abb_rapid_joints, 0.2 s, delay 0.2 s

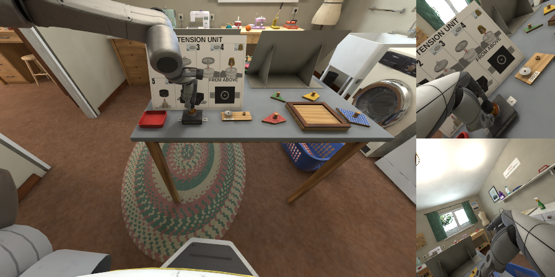R joints 7 54 86 119 -100 90 -126, 335 -562 1106, 86 44 -26, 51 -76 40, 71, tips 9 -10 133, 17 108 136, 7 47 80, -11 44 71. L joints 116 61 -103 106 -96 56 -115, 606 110 878, -1 2 -100, -99 15 1, 19, tips 15 -26 134, 16 -76 136, 7 -47 80, -11 -43 71. Torso joints 479. Base. Head 5 46. Camera 133 5 1179, 69 6 -72, 8 -100 0
T_ROB_R: MoveAbsJ [6.5,54.0,86.2,118.7,-100.3,89.5,-126.0], vmax, fine, tool0;
T_ROB_R: g_MoveTo 71.4;
T_ROB_R: Set_thumb [8.7,-10.1,133.0];
T_ROB_R: Set_index [16.8,107.6,135.7];
T_ROB_R: Set_middle [6.7,47.3,80.1];
T_ROB_R: Set_ring [-10.8,43.6,71.3];
T_ROB_L: MoveAbsJ [116.4,60.6,-103.3,105.7,-95.8,55.6,-115.2], vmax, fine, tool0;
T_ROB_L: g_MoveTo 19.1;
T_ROB_L: Set_thumb [14.6,-26.2,134.0];
T_ROB_L: Set_index [16.2,-75.9,135.7];
T_ROB_L: Set_middle [7.0,-47.2,79.6];
T_ROB_L: Set_ring [-10.7,-43.2,71.1];
Set_torso [479.4];
Set_base [0.0,0.0,0.0];
Set_head [4.6,45.8];

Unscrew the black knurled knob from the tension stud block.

T_ROB_R: MoveAbsJ [6.5,53.8,86.3,118.7,-100.4,89.5,-126.1], vmax, fine, tool0;
T_ROB_R: g_MoveTo 71.6;
T_ROB_R: Set_thumb [8.8,-9.9,133.1];
T_ROB_R: Set_index [17.1,112.3,134.4];
T_ROB_R: Set_middle [6.8,46.9,80.6];
T_ROB_R: Set_ring [-10.8,43.6,71.2];
T_ROB_L: MoveAbsJ [106.2,66.5,-97.1,101.3,-77.7,43.7,-163.9], vmax, fine, tool0;
T_ROB_L: g_MoveTo 18.9;
T_ROB_L: Set_thumb [14.2,-25.7,134.0];
T_ROB_L: Set_index [16.1,-75.5,135.6];
T_ROB_L: Set_middle [6.9,-47.3,79.8];
T_ROB_L: Set_ring [-10.7,-43.3,70.3];
Set_base [-0.1,-0.1,0.0];
